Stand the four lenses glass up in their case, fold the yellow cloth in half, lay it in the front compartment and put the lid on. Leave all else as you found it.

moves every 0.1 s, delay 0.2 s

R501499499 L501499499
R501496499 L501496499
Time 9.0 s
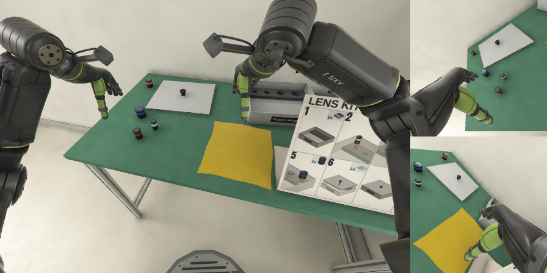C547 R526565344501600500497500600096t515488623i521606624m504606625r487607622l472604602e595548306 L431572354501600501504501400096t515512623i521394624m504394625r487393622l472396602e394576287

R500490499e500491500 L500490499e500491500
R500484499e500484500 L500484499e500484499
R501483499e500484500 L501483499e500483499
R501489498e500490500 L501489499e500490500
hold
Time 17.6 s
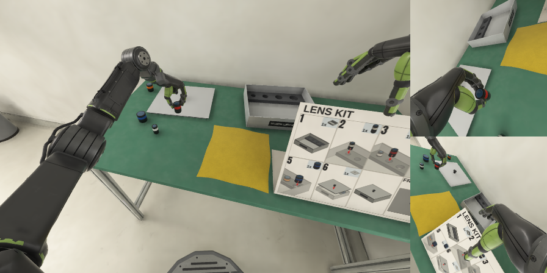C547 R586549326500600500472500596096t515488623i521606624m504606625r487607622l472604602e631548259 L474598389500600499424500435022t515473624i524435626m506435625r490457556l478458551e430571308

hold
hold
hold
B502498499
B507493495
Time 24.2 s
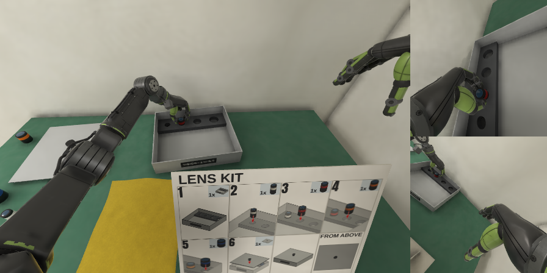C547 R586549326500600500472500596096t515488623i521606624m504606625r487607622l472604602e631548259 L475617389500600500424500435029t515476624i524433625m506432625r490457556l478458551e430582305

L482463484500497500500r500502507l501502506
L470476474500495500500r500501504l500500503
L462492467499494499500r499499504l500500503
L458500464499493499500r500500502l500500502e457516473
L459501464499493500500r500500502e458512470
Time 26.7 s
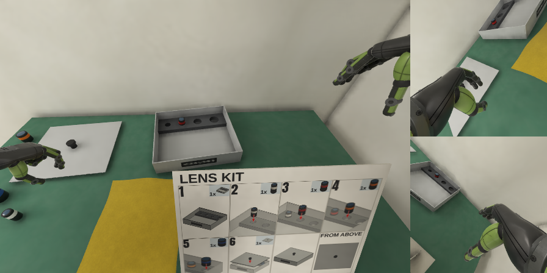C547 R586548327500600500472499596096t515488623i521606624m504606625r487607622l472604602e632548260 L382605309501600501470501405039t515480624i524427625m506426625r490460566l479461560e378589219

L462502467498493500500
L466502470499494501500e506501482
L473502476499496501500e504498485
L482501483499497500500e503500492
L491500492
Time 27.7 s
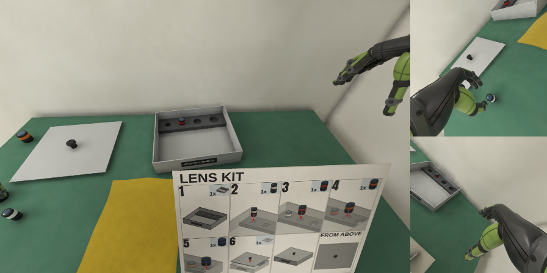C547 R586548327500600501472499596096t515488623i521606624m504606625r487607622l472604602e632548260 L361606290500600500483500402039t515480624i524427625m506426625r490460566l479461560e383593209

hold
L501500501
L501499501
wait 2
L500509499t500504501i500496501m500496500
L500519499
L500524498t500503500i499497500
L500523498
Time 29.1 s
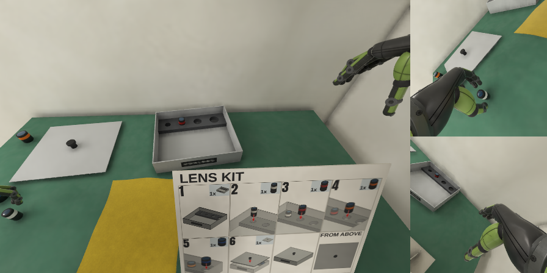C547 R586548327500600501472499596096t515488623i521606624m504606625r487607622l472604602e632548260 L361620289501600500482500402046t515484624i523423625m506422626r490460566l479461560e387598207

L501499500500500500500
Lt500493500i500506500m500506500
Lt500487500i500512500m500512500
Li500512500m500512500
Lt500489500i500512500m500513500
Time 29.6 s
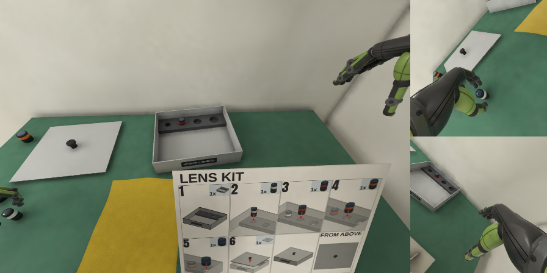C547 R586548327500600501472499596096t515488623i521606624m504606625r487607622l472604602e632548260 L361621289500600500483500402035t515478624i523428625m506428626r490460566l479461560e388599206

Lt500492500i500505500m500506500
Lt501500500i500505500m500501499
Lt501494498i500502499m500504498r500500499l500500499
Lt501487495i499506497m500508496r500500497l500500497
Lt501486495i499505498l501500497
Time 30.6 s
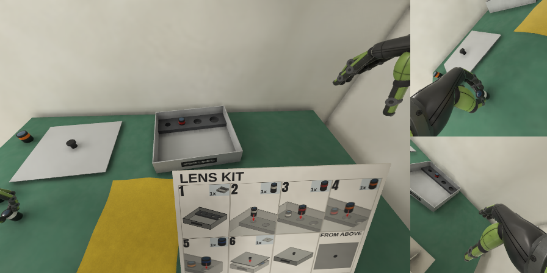C547 R586548327500600501472499596096t515488623i521606624m504606625r487607622l472604602e632548260 L361621289500600500483500402016t516469624i523439625m506437626r491460561l479460555e391604211

L500483500e499504515
L501467502i499505499r499499497l500500498e488490510
L508457508500501500500e479480507
L516455515500502500500e477477510
L526466525499505500500i499506498r500499499l500499499
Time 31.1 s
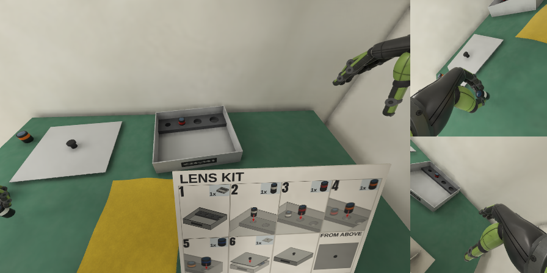C547 R586548327500600501472499596096t515488623i521606624m504606625r487607622l472604602e632548260 L362609291500600501482501402016t515469624i523439625m506437626r490459557l479460552e388603217

L534481534499508500500
L538492538500508500500t500486496r500499499
L539497539501508500500t500483495i499507498m500510496r500499499l500499499
L540500540501508499500t500481494i499508497m500511495
L540500540501508499500i499509497r500499499
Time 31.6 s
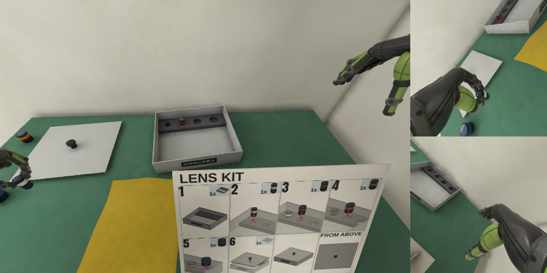C547 R586548327500600500472500596096t515488623i521606624m504606625r487607622l472604602e632548260 L378599306499600499471499404016t515469624i523439625m506437626r490458556l478459551e380595225

L540499540501508500500
L540499539501508500500i498508497e493482533
L540500539501508499500e500491539
L539500540501508499500e509502546
L539500540501508499500
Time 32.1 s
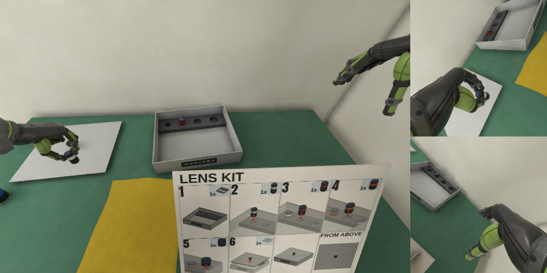C547 R586548327500600501472499596096t515488623i521606624m504606625r487607622l472604602e632548260 L399599328499600499457498410015t515469624i524440625m506437626r490457556l478458551e374584240

L541499540501508499500
L542499539501508499500
L541499539502508500500
L540499539502508500500
L540498538501508500500
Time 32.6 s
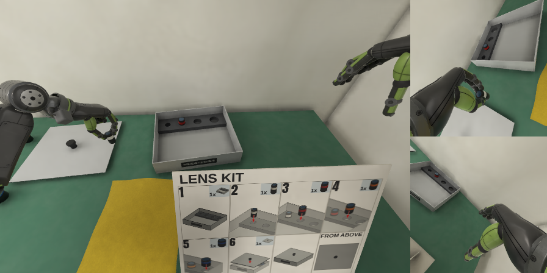C547 R586549327500600500472500596096t515488623i521606624m504606625r487607622l472604602e632548260 L423599351500600499442499418015t515469624i523440625m506437626r490457556l478458551e387588272

L540499538501508500500
L540499538501508499500
L540499538501508499500
L539499538501508500500
L535503534501508500500
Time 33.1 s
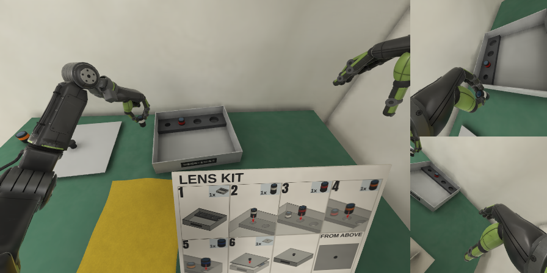C547 R586549326500600500472500596096t515488623i521606624m504606625r487607622l472604602e631548260 L445599373500600499431499428015t515469624i523441625m506437626r490457556l478458551e406584294

L530508528501507500500
L520516519
L510522510
L502525503
L499522500t500486496i499504499m500509496
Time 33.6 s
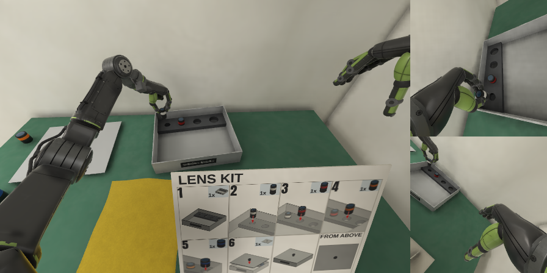C547 R586549326500600500472500596096t515488623i521606624m504606625r487607622l472604602e631548259 L458606386499600499424499435015t515469624i523441625m506437626r490457556l478458551e421579303

L499513499t500487496
hold
L500499499
hold
hold
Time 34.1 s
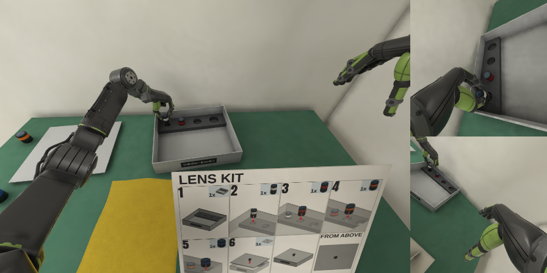C547 R586549326500600500472500596096t515488623i521606624m504606625r487607622l472604602e631548259 L459612386500600499424499435016t515469624i523440625m506437626r490457556l478458551e421582302

hold
L499498498
L498498497
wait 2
L499499499500501500500
hold
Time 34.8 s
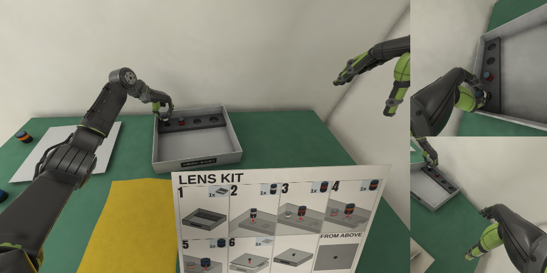C547 R586549326500600500472500596096t515488623i521606624m504606625r487607622l472604602e631548259 L458612386500600499424499435016t515469624i523440625m506437626r490457556l478458551e421582302

L500499499
L500502499
L501504499
L501504499
L500504499
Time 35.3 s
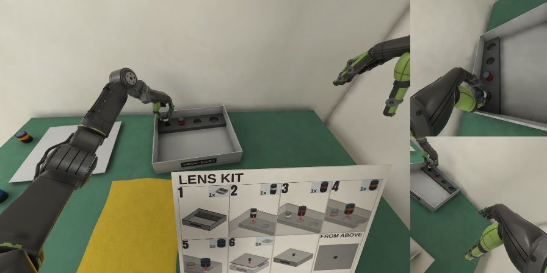C547 R586549326500600500472500596096t515488623i521606624m504606625r487607622l472604602e631548259 L459613386499600499424499435016t515469624i523440625m506437626r490457556l478458551e421582302

L499505499
L499505499
L499504499
L499504499
L499504499
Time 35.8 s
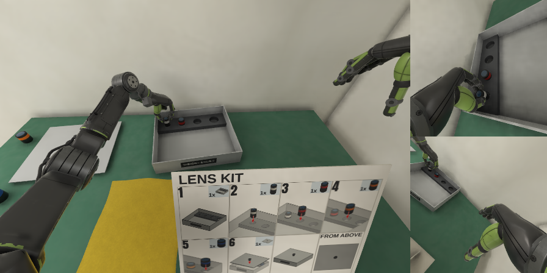C547 R586549326500600500472500596096t515488623i521606624m504606625r487607622l472604602e631548259 L459616386499600499424499435016t515469624i523440625m506437626r490457556l478458551e422584302

L500504499
L500504499
L499505499
L499505499
L499506498t499486495
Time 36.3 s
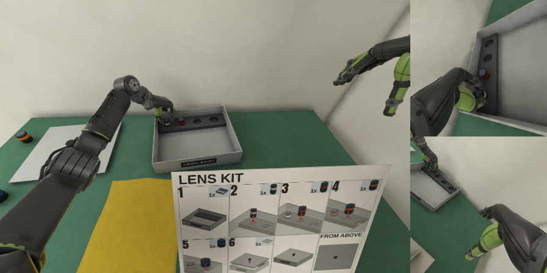C547 R586549326500600500472500596096t515488623i521606624m504606625r487607622l472604602e631548259 L459619386499600499424499435016t515469624i523440625m506437626r490457556l478458551e422585301

Lt499484495i499505498m500510496
Lt500481494i499506498m500511496
L499499499t501480493m500512495
L499499499500500500500
hold
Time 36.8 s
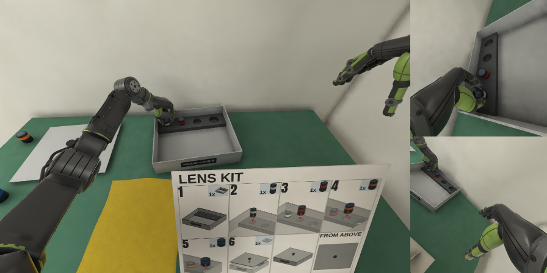C547 R586549327500600500472500596096t515488623i521606624m504606625r487607622l472604602e631548260 L459619386500600500424500435015t514469624i523441625m506437625r490457556l478458551e422585302

Li499507498
hold
hold
Lt500490498i499503499m500506498
L498499499t500499500i500499500m500501500
L498498499t500502500i500497500m500498500
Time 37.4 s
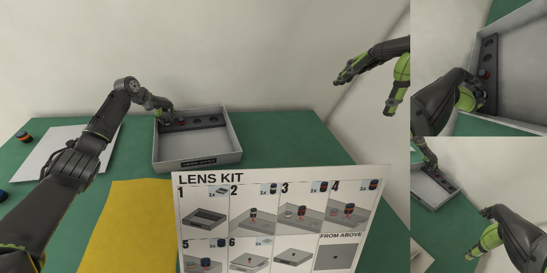C547 R586549326500600500472500596096t515488623i521606624m504606625r487607622l472604602e631548260 L459619386500600500424500435015t514469624i524441625m506437625r490457556l478458551e422585301

L499495499t500503500i500496500m500496500
L499483499t500506500i500491500m500493500r500501502l500501501
L498469498t501507500r500502506l501502505
L491462493500498500500t501504500r500501505l500501504
L481463486500496500500r500501503l501502504
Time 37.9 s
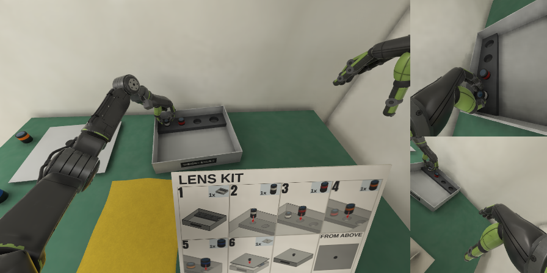C547 R586549326500600500472500596096t515488623i521606624m504606625r487607622l472604602e631548259 L459614386500600500424500435027t514474624i524434625m506432626r490458557l478459551e421582302

L468476479500494500500r500501505l500501504
L459492473499493499500l501501504
L455500471499492499500r500500504
L455501470500492500500
L456501470500492500500l500500501
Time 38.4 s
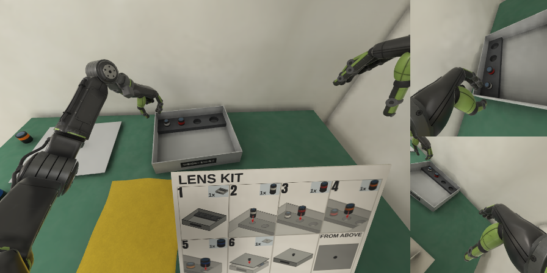C547 R586549326500600500472500596096t515488623i521606624m504606625r487607622l472604602e631548259 L444602376500600500431500428033t515477624i524430625m506429626r490460565l479461558e406585293

L455500470499492500500
L455500471499493500500
L456501471500493500500
L456501470500492500500
L456500470499492500500
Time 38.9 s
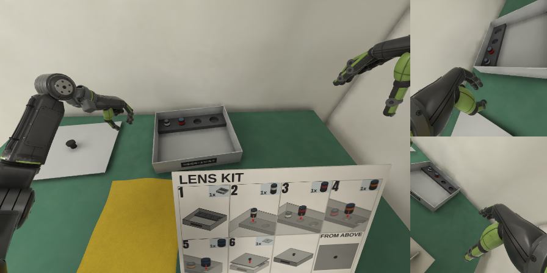C547 R586549326500600500472500596096t515488623i521606624m504606625r487607622l472604602e632548260 L420603360500600500442500418033t515477624i524430625m506429626r490460566l479461559e389588274

L456500471499492500500
L456501471500492500500
L457501471500492500500
L457500470499492500500
L456500470499492500500
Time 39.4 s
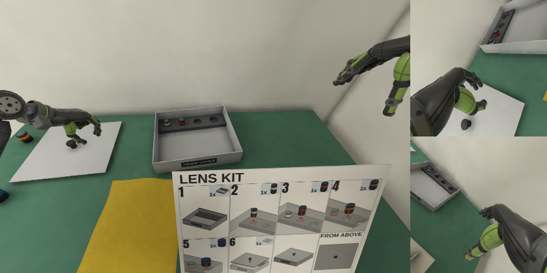C547 R586549327500600500472500596096t515488623i521606624m504606625r487607622l472604602e632548260 L398604346500600500454500411033t515477624i524430625m506429626r490460566l479461559e379586258

L456500471500492500500
L457500471500492500500
L457501471500492501500
L457501471499492501500
L457501470499492500500
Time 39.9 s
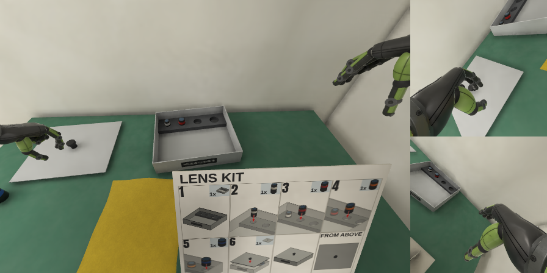C547 R586549327500600500472500596096t515488623i521606624m504606625r487607622l472604602e632548260 L374605331501600500469501405032t515477624i524430625m506429626r490460566l479461559e372580238

L457501470499492500500
L457502471499492500500
L458502472499493500500
L461501474499493500500
L469501479499494501500
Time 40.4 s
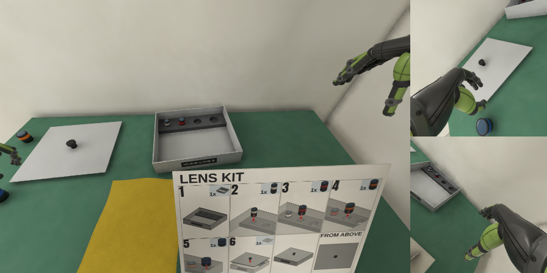C547 R586548327500600500472500596096t515488623i521606624m504606625r487607622l472604602e632548260 L350605315501600500484501401032t515477624i524430625m506429626r490460566l479461559e374584229

L478501484500496501500
L488500491
L497500497499499500500
hold
hold
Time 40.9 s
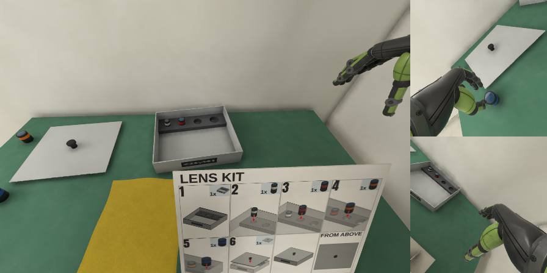C547 R586548327500600500472499596096t515488623i521606624m504606625r487607622l472604602e632548260 L334606305501600501493501400032t515477624i524430625m506429626r490460566l479461559e374584227

hold
hold
L501498501
L502498501
hold
hold
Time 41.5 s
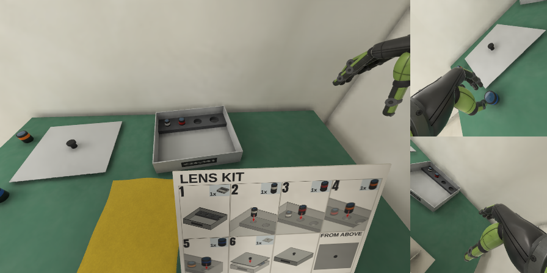C547 R586548327500600500472500596096t515488623i521606624m504606625r487607622l472604602e632548260 L335606305501600500493500400032t515477624i524430625m506429626r490460566l479461559e374584228

hold
L501510499t500512500i500487500m500488499
L501520499t500516500i500484500m500484499
L500525499
L500524499t500507500
L500521499501500501500
